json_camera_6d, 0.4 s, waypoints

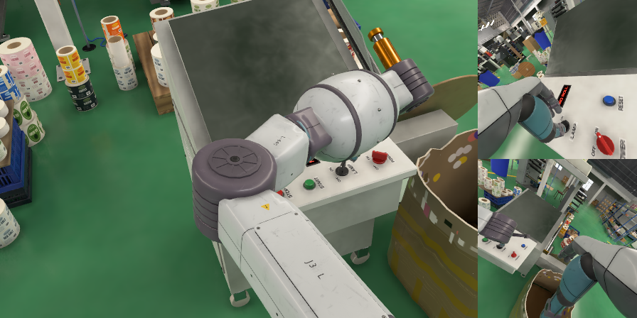R 544 -198 848, 11 74 66, -31 -61 73, 119, tips 21 -14 152, 30 130 154, 6 130 155. L 245 -17 1116, 10 73 67, 89 24 -39, 24, tips 21 -35 153, 30 -80 154, 6 -80 154. Camera 1581, -11 -74 -66
{"right": {"position": [0.544, -0.198, 0.848], "rotation": [-0.944, 0.286, -0.165, -0.312, -0.610, 0.729], "gripper": 0.119, "thumb": [0.021, -0.014, 0.152], "index": [0.030, 0.130, 0.154], "middle": [0.006, 0.130, 0.155]}, "left": {"position": [0.245, -0.017, 1.116], "rotation": [0.449, -0.639, 0.625, 0.888, 0.239, -0.394], "gripper": 0.024, "thumb": [0.021, -0.035, 0.153], "index": [0.030, -0.080, 0.154], "middle": [0.006, -0.080, 0.154]}}

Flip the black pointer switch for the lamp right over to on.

{"right": {"position": [0.544, -0.198, 0.847], "rotation": [-0.944, 0.286, -0.165, -0.312, -0.610, 0.728], "gripper": 0.119, "thumb": [0.021, -0.014, 0.152], "index": [0.030, 0.130, 0.154], "middle": [0.006, 0.130, 0.155]}, "left": {"position": [0.247, 0.002, 1.130], "rotation": [0.451, -0.635, 0.627, 0.887, 0.242, -0.394], "gripper": 0.015, "thumb": [0.021, -0.042, 0.153], "index": [0.030, -0.075, 0.154], "middle": [0.006, -0.075, 0.154]}}
